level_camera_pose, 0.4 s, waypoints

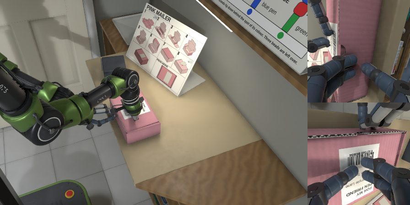R -89 878 837, -13 84 52, -47 -52 72, 4, tips 0 -9 144, 12 12 147, -12 12 147. L -173 919 843, 83 44 35, -40 90 -17, 6, tips 0 12 146, 12 -11 147, -12 -11 147. Base. Camera 961, 1 70 71, 100 -1 0
R478719459487584552453448572004t500500500i500500500m500500500 L457730461583544535460590483006t500500500i500500500m500500500 B500500500

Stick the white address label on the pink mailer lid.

R480716466486585552453448572014t500489504i500499500m500499500 L457730461583544535460590483007i500500501
